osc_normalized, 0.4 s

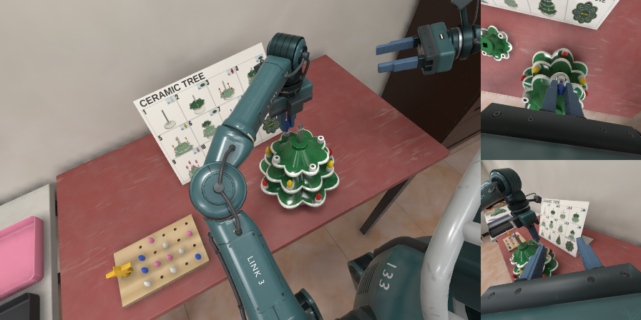R 484 -246 1111, 59 76 -26, 79 -61 0, 56. L 511 -5 1007, 0 0 -100, 0 -100 0, 14. Base. Camera 128 231 1518, 56 -13 -82, -43 -89 -15

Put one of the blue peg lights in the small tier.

[0.000, 0.000, 0.000, 0.000, 0.000, 0.000, -0.01, -0.001, 0.000, -0.062, 0.000, 0.000, 0.000, 0.83, 0.000, 0.000, 0.000]
